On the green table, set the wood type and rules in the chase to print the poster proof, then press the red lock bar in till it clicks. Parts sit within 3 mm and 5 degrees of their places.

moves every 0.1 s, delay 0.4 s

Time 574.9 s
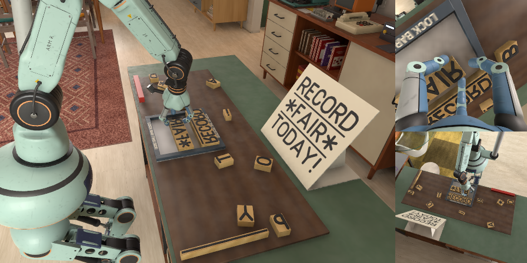C537 R481653470489595531571486569050t500464647i522513645m469520647e432527437

Rt500501500i505503501
Rm501499500
hold
hold
R500490500
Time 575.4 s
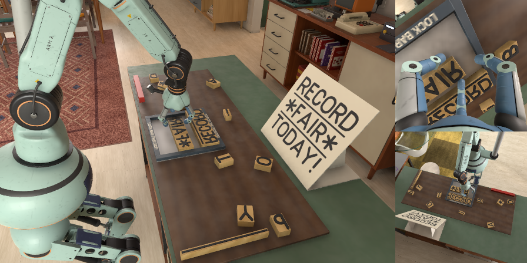C537 R481653470489595531571486569066t500459647i534520646m464522647e432527437

R500480502
R497476509499496499500
R494477519498490499500t500497500i503502500m498501500
R490483535496483498500
R486490549494477497500
R483496559494473496500
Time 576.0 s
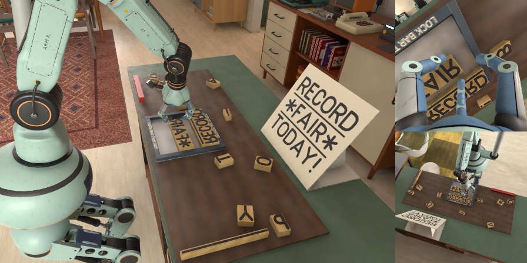C537 R480646471490595530570485570066t500459647i535520646m464521647e427525436

R482500562494472496500
R482502562495471495500
R481503562496470494500
R480505563497470493500
R480506562497471493500
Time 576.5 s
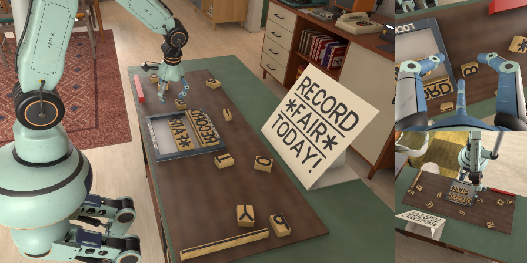C537 R473641497486598514533491594071t500456647i537522646m462522647e427526445

R482508559498473493500
R484511553500475494500
R488512539501481495500
R492511525501488497500
R496506512501494498500
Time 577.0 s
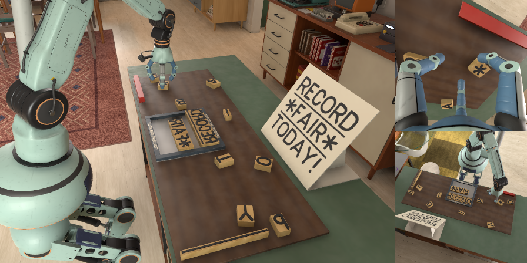C537 R463644530495600500477499597071t500456647i538522646m462522647e429535466

R499502504
hold
hold
R500510499
R499519498m500499500
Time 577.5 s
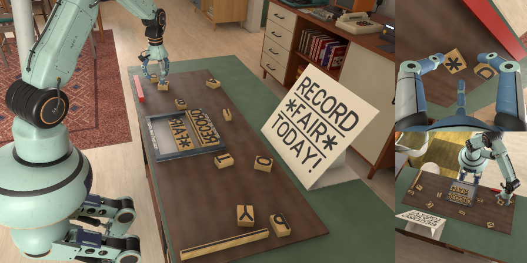C537 R459648543500600500457500590071t500456647i538522646m462522647e428540475

R499519499t500504499i495497499m505497499
R500512500t500505500i496498500m504498500
R500506500t500512500i490494500m510494500
Rt500511501i491494501m510494501
Rt500502500i499499500m501499500
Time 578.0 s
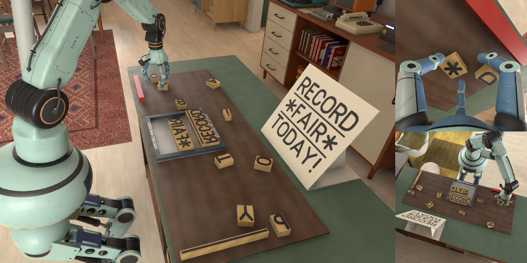C537 R459654542500600500457500591070t500457646i537522646m463521647e429542477

Rt500502499i498499499m504497498
Rt500503498i497499498m506495497
R500499500t500507498i494496498m509493497
R500490500i495497499m507494498
R500481498500501501500
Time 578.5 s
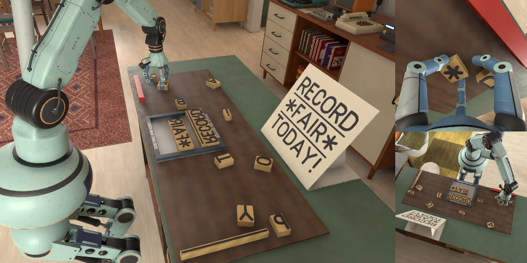C537 R459656542500600500458500591055t500464647i529517646m469519647e429542477

R502476490500505501500m505493499
R506475480500511500500
R511480464500520500500
R516486450499528500500m505491498
R518493441499532500500
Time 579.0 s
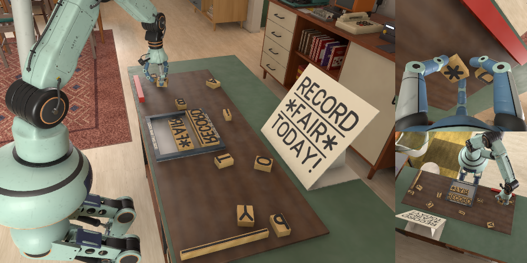C537 R459649541500600500461500592049t500465646i524513645m471519646e428539473

R519497437500535500500
R519500436500536500500
R519502436499535500500
R519505439499534501500
R517507446499530500500
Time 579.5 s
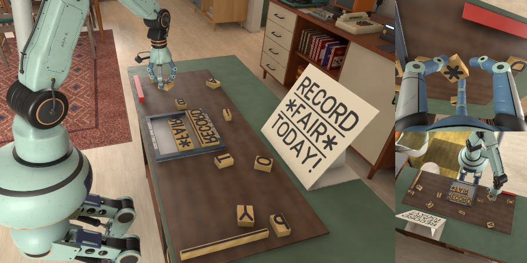C537 R467642514500600501512499599049t500465646i523513645m471519647e426529455

R513509459499523500500
R507509474499515500500
R504506487499507500500
hold
hold
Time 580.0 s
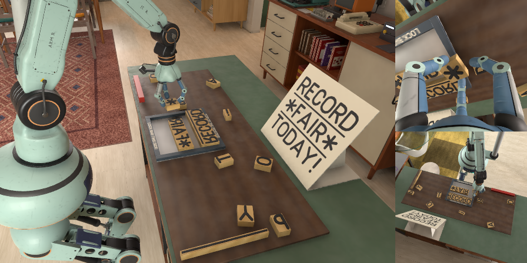C537 R476645483500600501564499577049t500465646i523513645m470519647e424525443

R500500500499500499500
Rm504491498
hold
R500501501
R501508501499501500500
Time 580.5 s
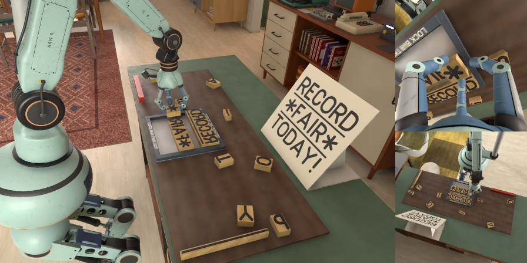C537 R477647480500600500569500572049t500465646i523513645m470519647e425525442

R502514501498502499500
R502511500
R501505498
R500502497
R500502499
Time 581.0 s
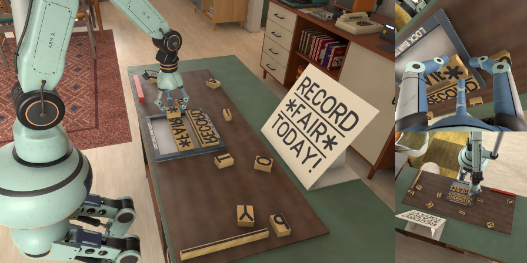C537 R478650480501600498570501571049t500465646i523513645m469518647e427526444

R500504500
R500506500
R500507500
R500507500
R500505500
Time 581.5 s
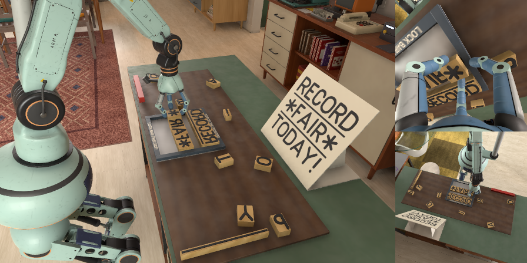C537 R478652480501600498570500571049t500465646i523513645m470518647e428527445

hold
hold
Rt500505499m504494498
Rt500502500m501498500
Rt500499500i501501500m499500500
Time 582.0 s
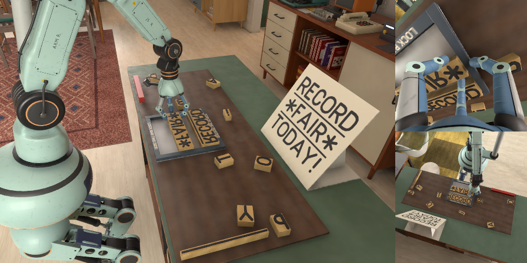C537 R478655480501600498570500571049t500465647i523513645m470519647e430528446

Rt500497500i503502500m497501500
Rt500495500i505503500m495502500
Rt500494500i509505501m495502500
Rt500497500i509505502m497501500
hold
R500499500i504502501
R500490500i502501500
R500481499
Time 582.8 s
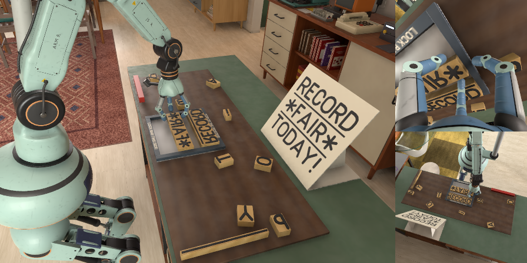C537 R478655480501600498570500571063t500458647i531518646m464521647e430528446

R502477491500498500500
R506476480500495500500t500506500i495497500m505497500
R511481464500492500500t500504500i498499500m502499500
R515488449500489501500t500505499i494497499m506496498
R518495441499486501500t500505500i496498500m504497500
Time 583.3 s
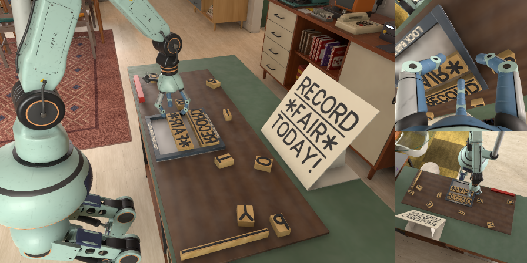C537 R478648478501600498570500572066t500459647i535520646m464521647e426525443

R520500437499485500500t500505500m504497500
R520502437499486500500i497498501m503498501
R520501436499486500500t500505500i496498500m504498500
R520501436499485500500t500501500i499499500m502499500
R519502435499485500500t500505499i494497498m506497498
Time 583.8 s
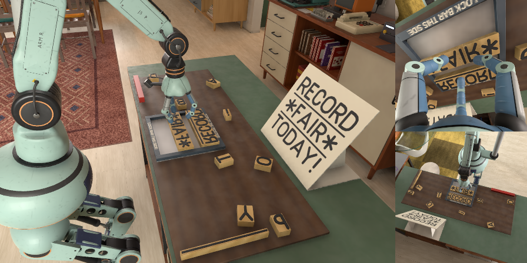C537 R486642451501600499552500585052t500466647i529517646m470517646e422522434

R520502434499485499500t500501499i498499499m502499499
R520502434499485499500t500505498i494497498m506497498
R520502435498485500500t500501500i500500501m501500500
R520502435498485500500t500503500i496497499m505498499
R521502434499485500500t500497501i502501501m498501501
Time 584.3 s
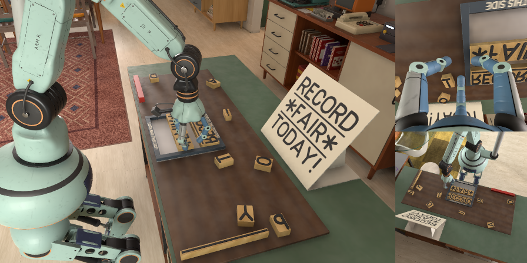C537 R497643417501600501527499596040t500472646i524514645m475514646e429525428

R521502434499485500500t500498501i502501501
R520503435499485500500
R520504436499485500500m498501501
R519507439498486500500
R517511443498487500500
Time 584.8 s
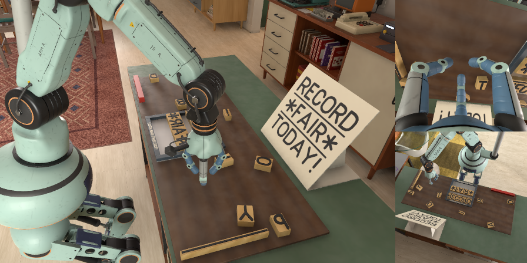C537 R507643381500600501499499600038t500472646i523513646m477513646e442533414

R513512458499490500500
R509511472499494500500
R504507487499497499500
R501503496
hold
